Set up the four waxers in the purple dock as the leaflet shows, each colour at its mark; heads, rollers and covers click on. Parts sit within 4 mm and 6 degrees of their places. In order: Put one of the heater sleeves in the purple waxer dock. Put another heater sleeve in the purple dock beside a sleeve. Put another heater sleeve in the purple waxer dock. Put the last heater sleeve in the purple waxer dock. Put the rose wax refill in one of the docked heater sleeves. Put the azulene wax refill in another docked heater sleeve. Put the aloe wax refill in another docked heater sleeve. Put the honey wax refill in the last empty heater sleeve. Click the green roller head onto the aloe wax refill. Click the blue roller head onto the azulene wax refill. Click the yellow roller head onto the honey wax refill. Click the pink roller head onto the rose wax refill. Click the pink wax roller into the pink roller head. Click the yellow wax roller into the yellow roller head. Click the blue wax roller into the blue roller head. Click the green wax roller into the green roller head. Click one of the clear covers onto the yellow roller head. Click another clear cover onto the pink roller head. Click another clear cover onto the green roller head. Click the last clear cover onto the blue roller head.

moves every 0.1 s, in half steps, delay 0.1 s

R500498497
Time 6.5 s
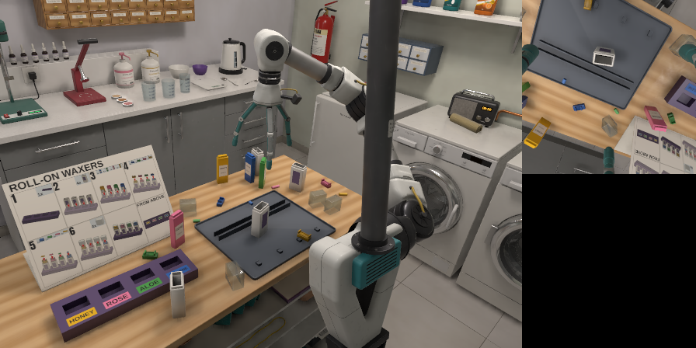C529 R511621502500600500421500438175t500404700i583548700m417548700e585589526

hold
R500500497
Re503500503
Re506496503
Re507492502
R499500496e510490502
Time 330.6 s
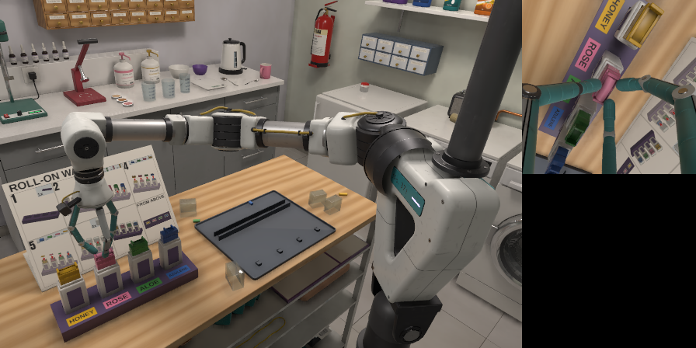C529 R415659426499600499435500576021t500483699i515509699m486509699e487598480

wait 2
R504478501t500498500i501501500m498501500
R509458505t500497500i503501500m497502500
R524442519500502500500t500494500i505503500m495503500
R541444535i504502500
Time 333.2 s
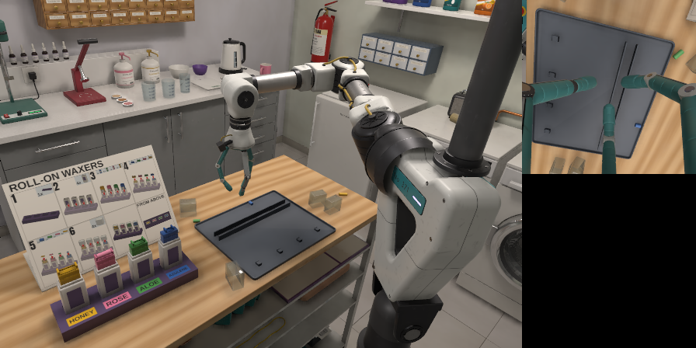C529 R495652495500600500457500590034t500476699i520512699m480512699e570572537

R599510576500510500500
R597510574500510497500
R596510576501510499500
R594510574500510500500e607470462
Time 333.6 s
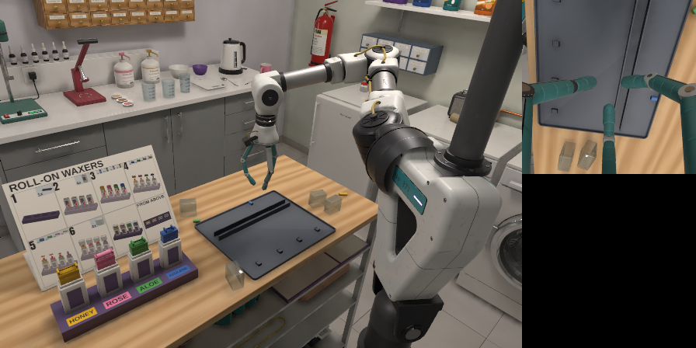C529 R512654509500600500463500593034t500476699i520512699m480512699e593561534

R594510574500510500500e603478458
R594512574500510500500e593486457
R594512574501512499500e584488457
R593512573500512500500
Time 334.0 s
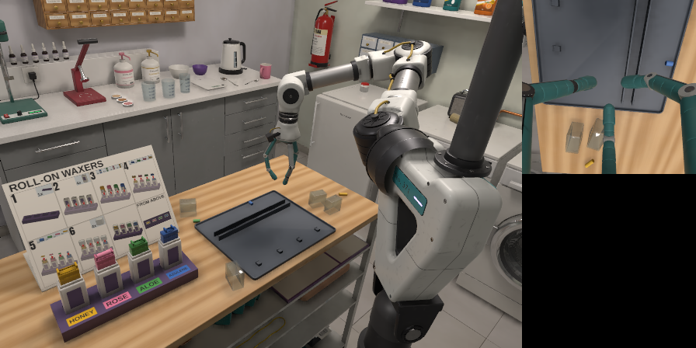C529 R529656523500600500469500595034t500476699i520512699m480512699e612556526

R594512574500512500500
R596512576500510500500
R596510576501510499500e558508463
R594510574501510499500e552514466
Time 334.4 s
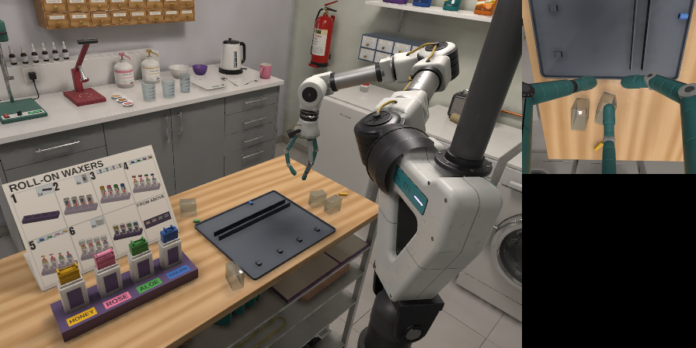C529 R547659537500600499476501597034t500476699i520512699m480512699e627554517

R593514573501510499500
R593518573501510499500
R589526572501510499500e516498485
R587534571501510499500e500482494
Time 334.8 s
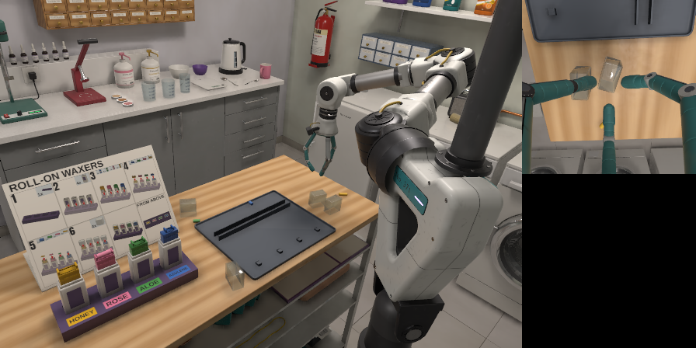C529 R564662551500600499482501598034t500476699i520512699m480512699e636556511

R587540571501510499500e493488502
R587544571501508499500e499512504
R586546569503508500500
R583548567501508501500
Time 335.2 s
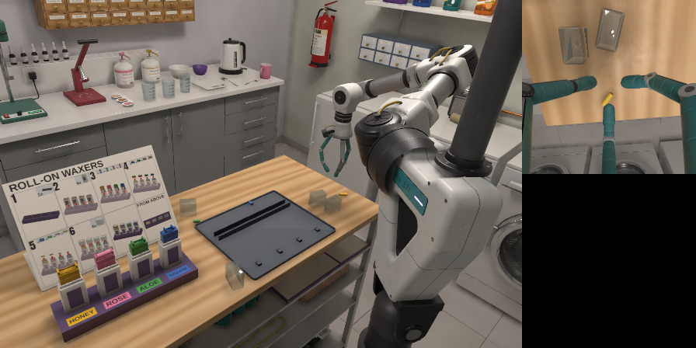C529 R580670564500600499488501599034t500476699i520512699m480512699e637554509

R568552553
R550556540501504499500
R528556523
R515550511501502499500
